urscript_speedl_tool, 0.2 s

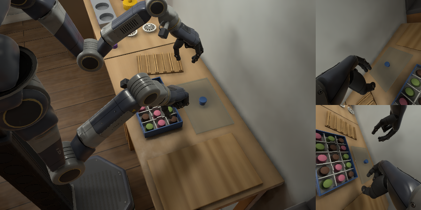R 54 709 525, 20 98 -10, 55 -3 83, 19, tips 16 23 124, 15 71 126, 6 43 71, -10 40 64, -22 40 58. L 105 654 727, -1 100 0, -100 -1 5, 40, tips 15 -19 124, 24 -74 126, 7 -75 126, -10 -40 66, -22 -39 59. Base. Camera 852, 0 79 61, 100 0 0

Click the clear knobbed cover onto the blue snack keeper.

speedl(in_tool([-0.122, -0.206, -0.050, 0.07, 0.29, 0.39]), a=5) # right
rq_move(208) # right
set_thumb([-0.005, 0.001, 0.000]) # right
set_index([0.000, 0.000, 0.000]) # right
set_middle([0.000, 0.000, 0.008]) # right
set_ring([0.000, 0.000, 0.007]) # right
set_little([0.000, 0.000, 0.000]) # right
speedl(in_tool([0.128, -0.170, 0.118, 0.00, 0.00, -0.04]), a=5) # left
rq_move(149) # left
set_thumb([0.000, 0.000, 0.000]) # left
set_index([0.000, 0.000, 0.000]) # left
set_middle([0.000, 0.000, 0.000]) # left
set_ring([0.000, 0.000, 0.000]) # left
set_little([0.000, 0.000, 0.000]) # left
set_base([0.000, 0.000, 0.00])
